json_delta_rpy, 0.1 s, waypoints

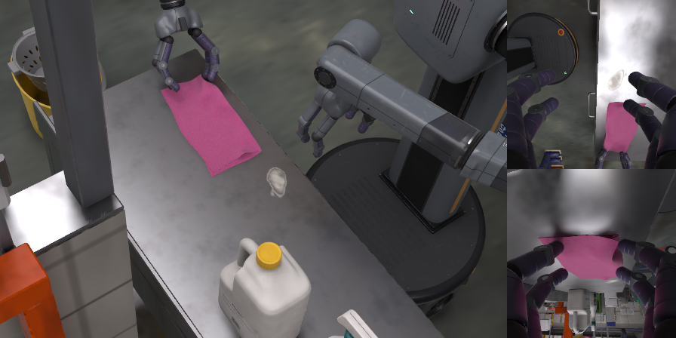R 526 -341 876, 13 63 -77, -98 20 0, 73, tips 22 -46 176, 22 46 176, -22 46 176, -22 -46 176. L 425 60 1040, 0 0 -100, 100 -2 0, 99, tips 22 59 176, 22 -59 176, -22 -59 176, -22 59 176. Camera 1271 787 2453, -37 -43 -82, -82 58 7

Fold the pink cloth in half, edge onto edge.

{"right": {"position": {"x": 6.2, "y": -1.3, "z": -0.5}, "rotation": {"roll": -0.2, "pitch": -0.1, "yaw": 0.2}, "grip": 0.49, "thumb": {"thumb_x": 0.0, "thumb_y": 0.4, "thumb_z": 0.0}, "middle": {"middle_x": 0.0, "middle_y": 0.4, "middle_z": 0.0}, "ring": {"ring_x": 0.0, "ring_y": -0.2, "ring_z": 0.0}}, "left": {"position": {"x": -0.1, "y": -0.1, "z": -0.1}, "thumb": {"thumb_x": 0.0, "thumb_y": -0.3, "thumb_z": 0.0}, "index": {"index_x": 0.0, "index_y": -0.1, "index_z": 0.0}, "middle": {"middle_x": 0.0, "middle_y": 0.8, "middle_z": 0.0}, "ring": {"ring_x": 0.0, "ring_y": -0.4, "ring_z": 0.0}}}
